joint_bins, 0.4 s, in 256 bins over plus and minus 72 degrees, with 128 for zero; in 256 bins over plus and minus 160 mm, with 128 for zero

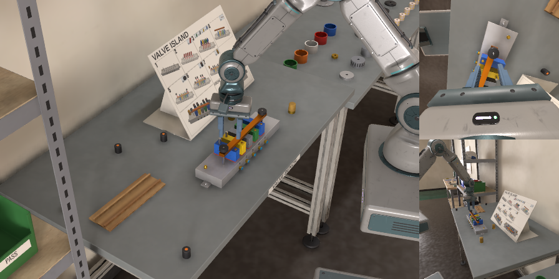R joints 19 38 18 107 -19 37 -83, 552 -42 127, 0 0 -100, 100 6 0, 39. Torso joints 601. Base. Camera 297 1271 1148, 18 -77 -62, -97 -23 0

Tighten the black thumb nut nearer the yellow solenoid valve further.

135 133 144 125 111 133 79 90 128 128 128 128
